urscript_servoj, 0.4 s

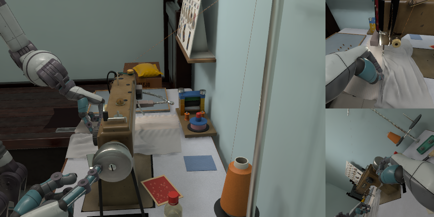R joints 15 18 41 72 102 -97 0, 513 -465 152, -2 100 6, 100 2 1, 0, tips 44 96 117, 43 141 147, 7 50 81. L joints 13 30 -49 120 -10 -71 100, 469 8 19, 18 -46 -87, -87 -49 9, 0, tips 23 -46 153, 25 -67 154, 9 -54 91. Torso joints 558. Base. Camera 750 -985 547, -3 91 -41, 100 2 -2
servoj([0.2662, 0.3073, 0.7116, 1.2556, 1.7834, -1.6990, 0.0048]) # right
rq_move(255) # right
set_thumb([0.044, 0.096, 0.117]) # right
set_index([0.043, 0.141, 0.147]) # right
set_middle([0.007, 0.050, 0.081]) # right
servoj([0.2213, 0.5276, -0.8624, 2.0925, -0.1819, -1.2310, 1.7483]) # left
rq_move(255) # left
set_thumb([0.023, -0.046, 0.153]) # left
set_index([0.025, -0.067, 0.154]) # left
set_middle([0.009, -0.054, 0.091]) # left
set_torso([0.558])
set_base([0.000, 0.000, 0.0000])

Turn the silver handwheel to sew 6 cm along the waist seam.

servoj([0.3967, 0.3402, 0.6171, 1.0756, 1.7345, -1.7127, -0.0755]) # right
rq_move(254) # right
set_thumb([0.044, 0.095, 0.117]) # right
set_index([0.038, 0.119, 0.155]) # right
servoj([0.2310, 0.5373, -0.8679, 2.0916, -0.1768, -1.2291, 1.7572]) # left
set_thumb([0.021, -0.046, 0.153]) # left
set_index([0.024, -0.070, 0.155]) # left
set_torso([0.556])
set_base([0.000, 0.000, -0.0017])
